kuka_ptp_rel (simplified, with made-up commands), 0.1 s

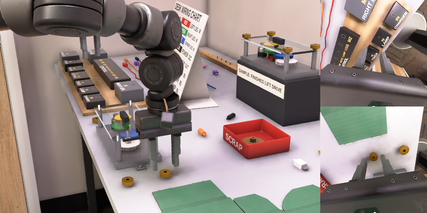R joints 109 53 -125 104 -68 6 -133, 491 -417 837, 0 0 -100, -100 -3 0, 38. L joints 119 29 -111 125 -70 17 -66, 434 192 954, 0 0 -100, -94 -33 0, 35. Torso joints 658. Base. Camera 251 -1207 1272, 27 90 -35, 95 -30 -3

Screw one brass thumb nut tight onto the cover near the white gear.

R: PTP_REL {A1 -0.44, A2 -0.06, A3 -0.02, A4 -0.16, A5 0.31, A6 -0.26, A7 -0.06}
